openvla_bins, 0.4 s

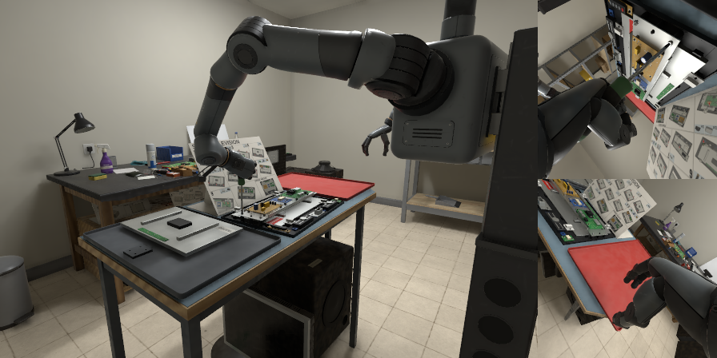R 508 -124 1379, 1 98 22, -97 -4 22, 63, tips 16 7 123, 27 86 125, 6 86 125, -16 86 121. L -85 -27 1044, 3 0 100, -92 -38 3, 0, tips 23 -35 94, 25 -41 68, 6 -40 66, -13 -38 59. Base. Camera 370, -1 -98 -22

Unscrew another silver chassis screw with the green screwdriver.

128 128 128 128 128 128 165 128 128 128 128 128 128 128 128 128 128 128 128 113 128 128 127 70 114 0 128 128 128 128 128 128 128 130 129 128 129 129 128 128 128
